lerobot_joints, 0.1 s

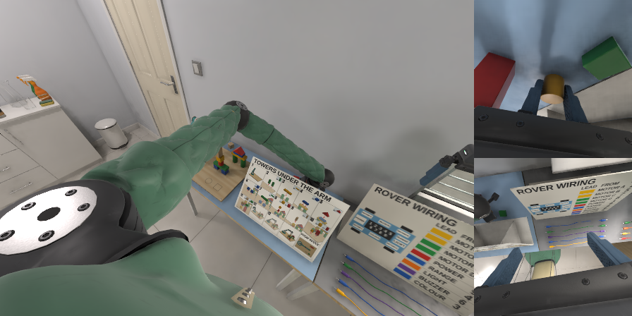R joints 74 60 -62 122 90 -106 60, 644 -303 1156, 0 0 -100, 0 -100 0, 110. L joints 80 16 -119 86 82 -88 2, 713 61 742, -15 47 -87, -95 -31 0, 33. Torso joints 751. Base. Head 33 44. Camera 134 41 1513, 60 40 -70, 55 -84 -1
{"right_j1.pos": 73.7, "right_j2.pos": 60.4, "right_j3.pos": -61.8, "right_j4.pos": 122.3, "right_j5.pos": 90.1, "right_j6.pos": -105.9, "right_j7.pos": 59.9, "right_grip.pos": 100, "left_j1.pos": 80.5, "left_j2.pos": 16.3, "left_j3.pos": -118.5, "left_j4.pos": 86.1, "left_j5.pos": 82.4, "left_j6.pos": -88.0, "left_j7.pos": 2.3, "left_grip.pos": 30, "t1.pos": 750.8, "forward.pos": 0.0, "left.pos": 0.0, "turn_left.pos": 0.0, "pan.pos": 33.1, "tilt.pos": 43.9}

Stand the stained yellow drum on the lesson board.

{"right_j1.pos": 73.7, "right_j2.pos": 60.4, "right_j3.pos": -61.8, "right_j4.pos": 122.4, "right_j5.pos": 90.1, "right_j6.pos": -105.9, "right_j7.pos": 59.9, "right_grip.pos": 100, "left_j1.pos": 81.1, "left_j2.pos": 16.8, "left_j3.pos": -118.2, "left_j4.pos": 87.1, "left_j5.pos": 82.7, "left_j6.pos": -88.6, "left_j7.pos": 2.5, "left_grip.pos": 21, "t1.pos": 750.9, "forward.pos": 0.0, "left.pos": 0.0, "turn_left.pos": 0.0, "pan.pos": 33.1, "tilt.pos": 44.0}
